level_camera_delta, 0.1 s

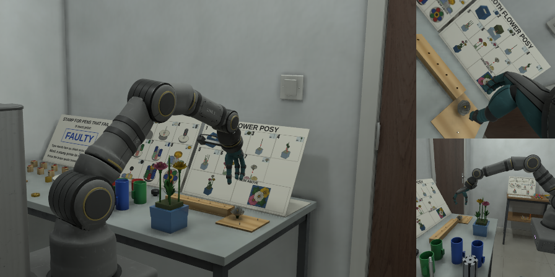R 84 357 1418, -1 100 -1, 46 1 89, 51, tips 13 7 105, 18 71 105, 3 71 105. Base. Camera 491, 0 16 99, 100 -2 0

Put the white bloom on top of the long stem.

R513557506501500499499t500500500i500500500m500500500 B500500500
